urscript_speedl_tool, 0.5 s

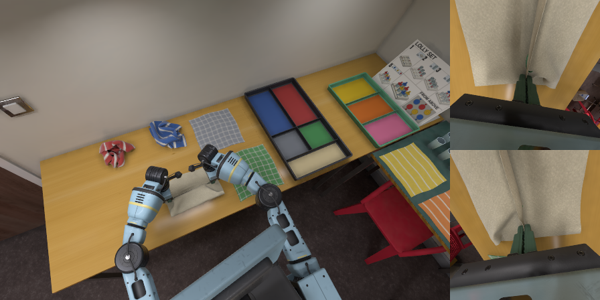R -18 1105 403, 9 97 -21, -40 23 89, 2. L -223 1103 306, 9 97 -20, 39 -22 -89, 2. Base. Camera 1943, 4 89 46, 100 -4 0

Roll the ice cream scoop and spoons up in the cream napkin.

speedl(in_tool([-0.001, -0.024, 0.008, 0.03, 0.00, 0.00]), a=5) # right
rq_move(255) # right
speedl(in_tool([-0.002, 0.023, 0.007, -0.03, 0.00, 0.00]), a=5) # left
rq_move(255) # left
set_base([0.000, 0.000, 0.000])
